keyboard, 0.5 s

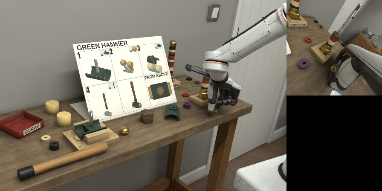R 348 555 1146, 2 100 3, 58 -4 81, 22, tips 24 36 155, 24 97 156, 9 62 106, -14 57 94, -30 55 85. Base. Camera 561, 3 41 91, 100 -7 0

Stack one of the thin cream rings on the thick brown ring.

> f7 x1
